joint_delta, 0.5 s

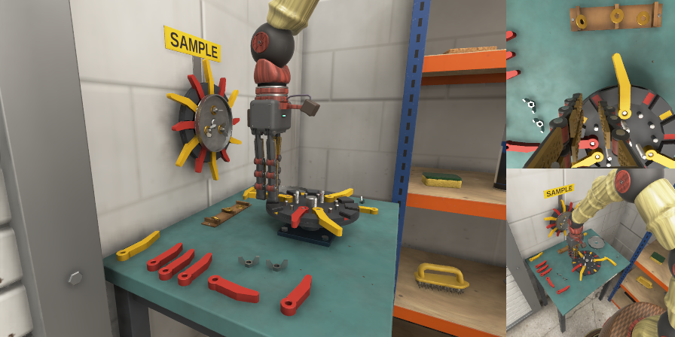R joints 14 28 34 83 0 35 -8, 612 -143 101, 0 0 -100, -10 -100 0, 23. Torso joints 317. Base. Camera 431 372 260, 39 -90 -21, -92 -39 0

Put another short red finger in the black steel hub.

R359485522530499464673500 B500500500
